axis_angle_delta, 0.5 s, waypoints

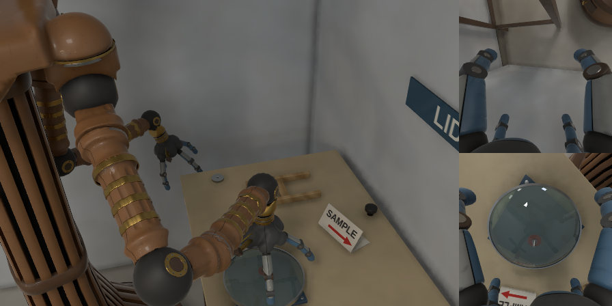R 412 -442 877, 0 0 -100, 43 90 0, 195, tips 0 -136 159, 138 0 162, 0 137 162, -137 0 162. L 503 346 702, 33 -10 -94, -85 -45 -25, 195, tips 0 110 179, 110 0 179, 0 -110 179, -110 0 179. Base. Camera -99 -1219 1911, 39 72 -57, 86 -50 -5

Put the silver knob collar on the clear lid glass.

right position: 0.6 2.3 3.3; thumb: 0.0 0.0 0.0; index: 0.0 0.0 0.0; middle: 0.0 0.0 0.0; ring: 0.0 0.0 0.0
left position: 0.0 0.0 0.0; rotation: -1.00 0.02 0.00 0.1
base: 0.0 0.0 0.0
